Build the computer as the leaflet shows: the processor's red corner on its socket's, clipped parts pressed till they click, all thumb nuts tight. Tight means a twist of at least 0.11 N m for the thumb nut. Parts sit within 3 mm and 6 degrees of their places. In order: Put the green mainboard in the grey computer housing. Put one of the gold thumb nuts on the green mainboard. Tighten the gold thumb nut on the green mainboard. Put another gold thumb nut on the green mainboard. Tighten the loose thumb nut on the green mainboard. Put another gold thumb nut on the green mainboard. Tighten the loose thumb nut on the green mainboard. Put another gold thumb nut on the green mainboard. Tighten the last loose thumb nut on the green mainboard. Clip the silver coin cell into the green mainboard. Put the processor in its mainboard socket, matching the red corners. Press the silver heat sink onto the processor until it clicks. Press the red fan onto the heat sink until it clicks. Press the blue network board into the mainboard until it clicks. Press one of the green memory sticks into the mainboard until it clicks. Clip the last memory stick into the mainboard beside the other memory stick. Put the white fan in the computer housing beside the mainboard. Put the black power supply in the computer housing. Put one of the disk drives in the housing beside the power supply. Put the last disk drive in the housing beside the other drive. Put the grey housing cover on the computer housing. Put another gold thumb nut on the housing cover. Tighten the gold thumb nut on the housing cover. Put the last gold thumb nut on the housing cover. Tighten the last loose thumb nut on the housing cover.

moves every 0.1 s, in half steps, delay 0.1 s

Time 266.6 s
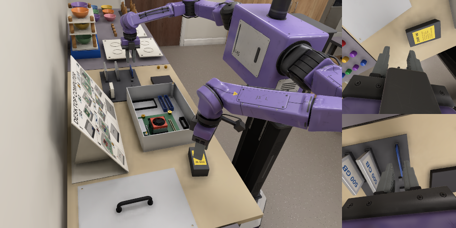C539 R456664564500600500595500530022e532594593 L535645382499600501545500589040e609572345

L512496479499504498500
L504500492
hold
hold
R505518489
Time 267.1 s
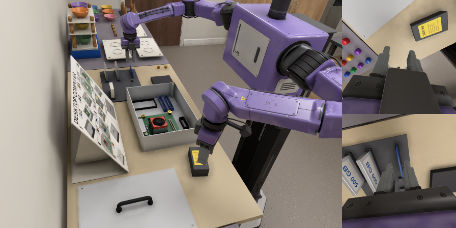C539 R456664564500600500595500530022e532594593 L536645379500600501547500588040e612574345

R507536483
R507556483
R503562490
R502558496
R500546500
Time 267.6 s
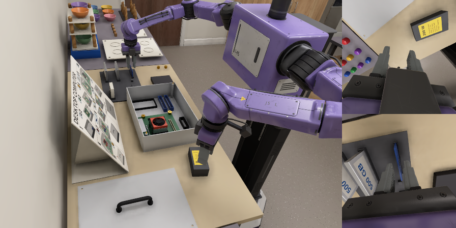C539 R456674561501600500595499530022e531596592 L536645379500600500547500588040e611573345

R500528500
R500514500
hold
hold
hold
R500500500501500502478
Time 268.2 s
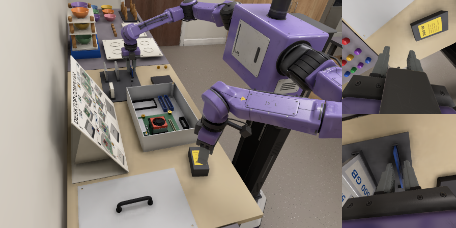C539 R456678561500600500595500530022e530597591 L536645379500600500547500588040e611573345

hold
hold
hold
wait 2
R500478500
R500456500
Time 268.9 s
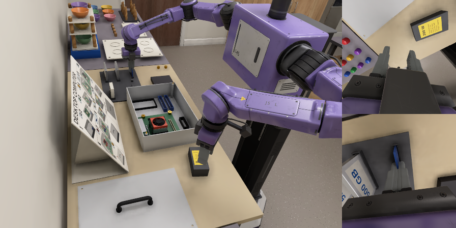C539 R456678561500600500595500530002e531597591 L536645379500600500547500588040e611573345

R500440500
R502440499
R502458499
R500476500
hold
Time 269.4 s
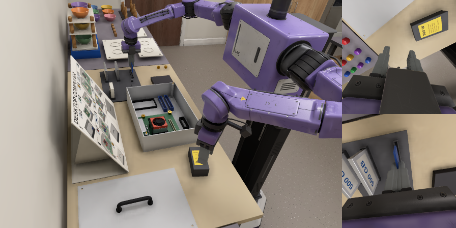C539 R456668561499600500595500530002e532594593 L536645379500600500547500588040e611573345

hold
hold
R500500500
R502490496
R505472489
R516454471e506496505
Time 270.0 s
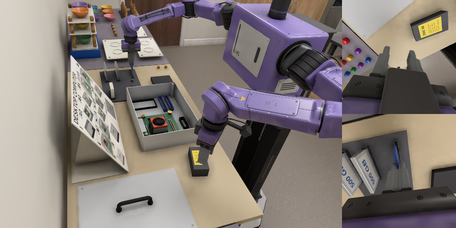C539 R457666561500600500595500530002e532593593 L536645379500600500547500588040e611573345

R532444442
R548448413499500498500
R559456393
R563470383
R565482379
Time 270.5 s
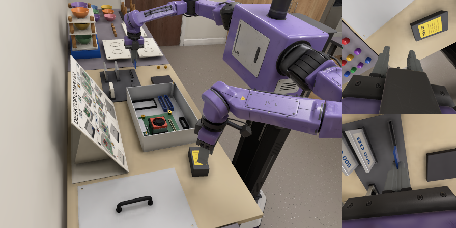C539 R464657547499600500595501530002e533592594 L536645379500600500547500588040e611574345

R566490376
R568494376e468518473
R568496376e464524467
R568500376
R566500376500498500500
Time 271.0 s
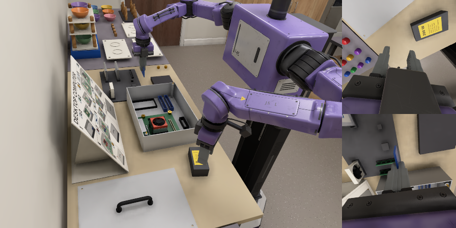C539 R478655522500600500595500530002e527595589 L536645379500600500547500588040e611573345

R566500376
R566498376e444524432
R567500377e444524427
R567500377e445524417
R567500377e445518411
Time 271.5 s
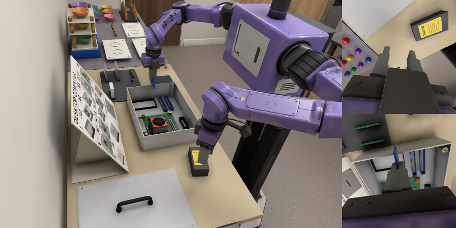C539 R491655497500600501595500531002e515600575 L536645379500600500547500588040e611574345

R567504377e448518402
R567508377e454516395
R567514377499498498500e461518388
R565522379e468520385
R561536387e481530388
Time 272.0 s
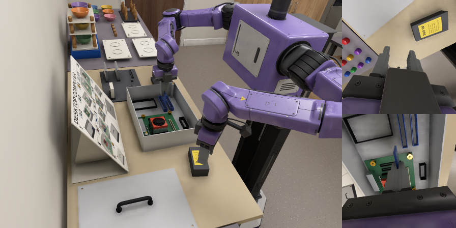C539 R505656472500600501595500531002e506603553 L536645379500600500547500588040e611573345

R555554398e492538397
R544562421e504544420
R528562450
R514548475
R504530492
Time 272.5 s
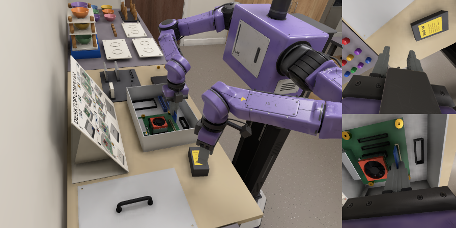C539 R514667454500600501595499531002e506610538 L536645379500600501547500588040e611573345

hold
R500504500
hold
hold
R498516501
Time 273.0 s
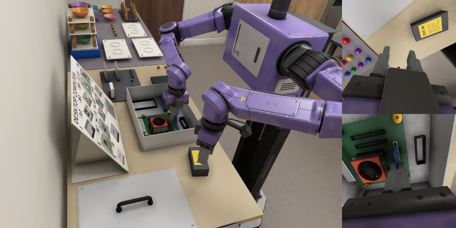C539 R515669454500600500595500531002e506611537 L536645379500600501547500588040e611573345

R497528500
R497530500
hold
R500508500
hold
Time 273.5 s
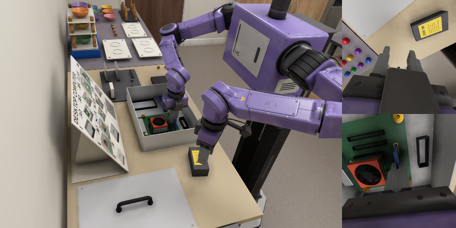C539 R514674454500600500595500532002e507613537 L536645379500600501547500588040e611573345

hold
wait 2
R498502501
R498506501e503508500
R501512502e506514501
R501516502
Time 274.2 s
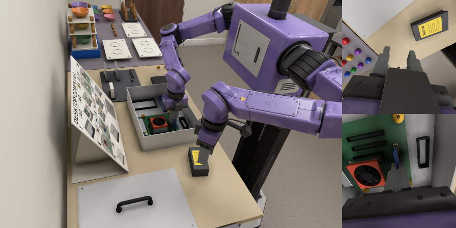C539 R514675454500600500595500531002e507614537 L536645379500600501547500588040e611574345

R500518500
hold
R500510500
hold
hold
